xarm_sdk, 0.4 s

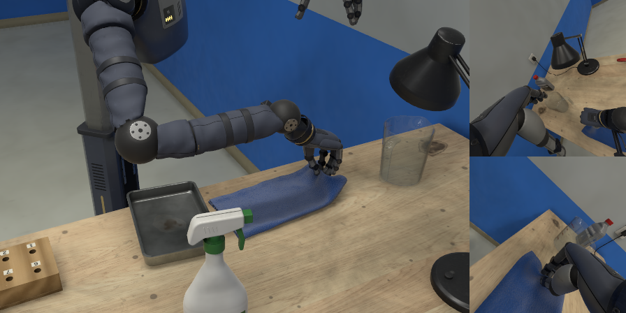R 554 -122 954, 10 11 -99, 64 75 14, 1, tips 14 34 125, 19 50 125, 3 49 127, -13 48 122, -28 49 109. L 530 -85 1312, 0 0 -100, -100 0 0, 96, tips 15 12 123, 21 -106 124, 4 -106 125, -13 -107 122, -28 -104 102. Camera 710 -1238 1640, -28 82 -51, 95 32 0
right.set_servo_cartesian([554.3, -121.7, 954.0, 171.8, 0.2, 139.5])
right.set_gripper_position(8)
right.move_thumb(13.6, 33.8, 124.5)
right.move_index(18.8, 50.0, 125.4)
right.move_middle(3.1, 49.3, 126.5)
right.move_ring(-12.6, 47.6, 122.0)
right.move_little(-27.5, 48.8, 109.3)
left.set_servo_cartesian([529.6, -84.6, 1311.9, -180.0, 0.0, -90.0])
left.set_gripper_position(850)
left.move_thumb(15.0, 12.0, 123.1)
left.move_index(21.1, -105.7, 124.2)
left.move_middle(3.9, -106.2, 125.3)
left.move_ring(-12.6, -106.9, 121.5)
left.move_little(-28.2, -104.4, 102.2)

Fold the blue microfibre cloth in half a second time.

right.set_servo_cartesian([551.1, -124.6, 957.7, 171.3, 0.2, 139.5])
right.set_gripper_position(0)
right.move_thumb(16.9, 52.0, 118.1)
right.move_index(19.3, 37.3, 120.3)
right.move_middle(4.3, 42.2, 122.8)
right.move_ring(-12.6, 47.4, 122.0)
right.move_little(-27.5, 48.7, 109.3)
left.set_servo_cartesian([530.2, -84.1, 1311.5, -180.0, 0.0, -90.0])
